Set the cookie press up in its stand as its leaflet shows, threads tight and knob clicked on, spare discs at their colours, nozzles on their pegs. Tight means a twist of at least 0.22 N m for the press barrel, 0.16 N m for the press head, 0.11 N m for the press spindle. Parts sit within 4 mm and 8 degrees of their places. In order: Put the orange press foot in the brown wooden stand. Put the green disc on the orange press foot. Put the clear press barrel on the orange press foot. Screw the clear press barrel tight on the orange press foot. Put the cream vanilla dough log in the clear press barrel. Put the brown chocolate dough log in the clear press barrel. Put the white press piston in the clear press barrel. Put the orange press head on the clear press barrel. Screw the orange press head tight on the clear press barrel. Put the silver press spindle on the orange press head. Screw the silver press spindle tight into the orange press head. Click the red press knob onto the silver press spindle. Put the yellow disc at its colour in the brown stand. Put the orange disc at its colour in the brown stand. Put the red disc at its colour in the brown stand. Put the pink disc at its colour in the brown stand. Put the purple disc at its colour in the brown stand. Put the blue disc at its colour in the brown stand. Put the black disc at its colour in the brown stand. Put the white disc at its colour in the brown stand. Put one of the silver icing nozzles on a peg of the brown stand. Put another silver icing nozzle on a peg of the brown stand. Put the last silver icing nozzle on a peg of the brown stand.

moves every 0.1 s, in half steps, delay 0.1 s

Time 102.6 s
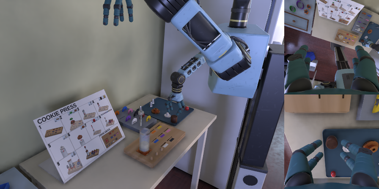C525 R551664551500600499420501560046t519469631i519531631m481531631r481469631e609565580 L476516445501600501533499594112t519566631i519434631m481434631r481566631e512497387

R504542502
R503534501
R502520499
hold
hold
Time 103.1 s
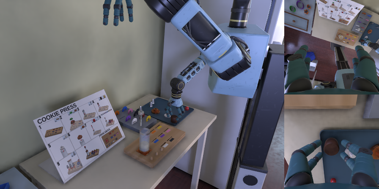C525 R552672552500600499420501560047t519468631i519531631m481532631r481468631e607570578 L476516445501600501533499594112t519566631i519434631m481434631r481566631e512497387

R502500499
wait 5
Rt500504500i500496500m500495500r500505500
hold
Rt500504500
Rt500504500i500496500m500495500r500505500
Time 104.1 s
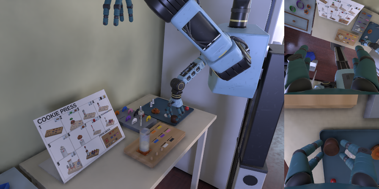C525 R552673552500600499420500560041t519472631i519529631m481528631r481472631e607570578 L476516445501600501533499594112t519566631i519434631m481434631r481566631e512497387

Rt500504500i500496500m500495500r500505500
Rt500504500i500496500m500495500
Rt500504500i500496500m500495500r500504500
Rt500504500i500496500m500495500r500504500
Rt500504500i500496500m500495500r500504500
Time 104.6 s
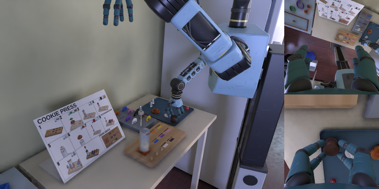C525 R552673552500600499420500560031t519477631i519524631m481522631r481478631e607570578 L476516445501600501533499594112t519566631i519434631m481434631r481566631e512497387

Rt500504500i500496500m500495500r500504500
Rt500499500i500496500m500501500r500499500
Rt500501500i500499500m500498499r500502499
Rt500504499i500494499m500492498r500507498
Rt500508498i500490497m500487496r500513496
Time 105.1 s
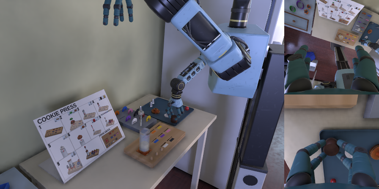C525 R552673552500600499420500560026t519479631i519521631m481520631r481479631e607570578 L476516445501600501533499594112t519566631i519434631m481434631r481566631e512497387

Rt500506498i500492497m500490497r500510497
Rm500492497
Ri500493498r500508498
hold
hold
R499478494
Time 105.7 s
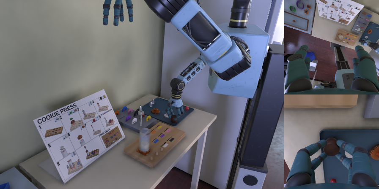C525 R552673552500600499420500560023t519481630i519520631m481518631r481481631e607570578 L476516445501600501533499594112t519566631i519434631m481434631r481566631e512497387

R494456487
R486436471
R478426450
R467418429t499506499i500491497m500489497r500510497
R455416413t499507498i500489496m500488496r500511496
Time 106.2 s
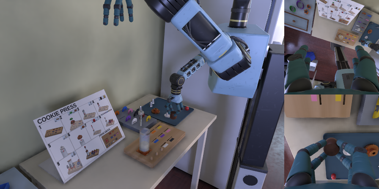C525 R549662546500600499420500560023t519481630i519520631m481518631r481481631e608567579 L476516446501600501533499594112t519566631i519434631m481434631r481566631e512497387

R444422403r500512496e440536483
R438430397m500488496
R436438394
R436442391
R439448387
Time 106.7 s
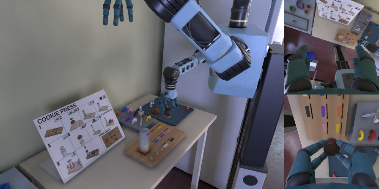C525 R536646525500600499420500560022t519481630i519519630m481518631r481482631e596575575 L476516445501600501533499594112t519566631i519434631m481434631r481566631e513497387

R437452384
R436456382e393538423
R432460384e393528416
R433462389e398516413
R434464390
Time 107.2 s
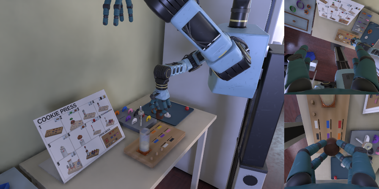C525 R522636499501600500420501560022t519481630i519519630m481518631r481482631e574585560 L476516445500600501533499594112t519566631i519434631m481434631r481566631e513497387

R438468393
R439472395
R446484406
R453496421
R466512441
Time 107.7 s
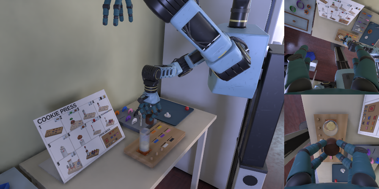C525 R508631477501600500420501560022t519481630i519519630m481518631r481482631e555586539 L476516445501600501533499594112t519566631i519434631m481434631r481566631e513497387

R476520458
R488518477
hold
hold
Rt500504499i500494499m500492498r500507498
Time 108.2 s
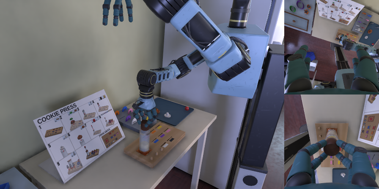C525 R503634469500600500420501560022t519481630i519519630m481518631r481482631e551585529 L476516445501600501533499594112t519566631i519434631m481434631r481566631e513497387

hold
R503500501i500494498
Ri500493498
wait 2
R504498502
R505498504
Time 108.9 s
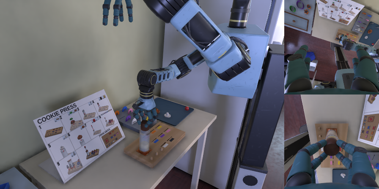C525 R503634469500600499420500560023t519481631i519520631m481518631r481481631e551585530 L476516445501600501533499594112t519566631i519434631m481434631r481566631e513497387

hold
hold
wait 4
R504510502
R505520504
R503528505
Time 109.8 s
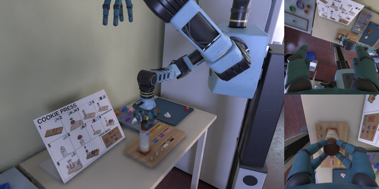C525 R503634469500600499420500560023t519481631i519520631m481518631r481481631e552585530 L476516445501600501533499594112t519566631i519434631m481434631r481566631e513497387

R502530503
R501530502t499506498i500491497m500490496r500509497
R501530502i500490497m500488496r500510497
R503522501t499507497i500489496m500488495r500511496
hold
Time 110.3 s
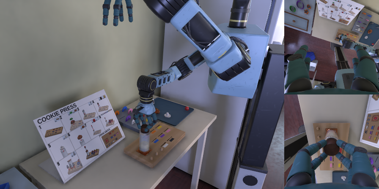C525 R503641470500600499420501560022t519481630i519519630m481518631r481481631e553587529 L476516445501600501533499594112t519566631i519434631m481434631r481566631e513497387

Rt499507498
hold
hold
Rt500503499i500495498m500494498r500505498
Rt500500499i500501500m500500501r500501500
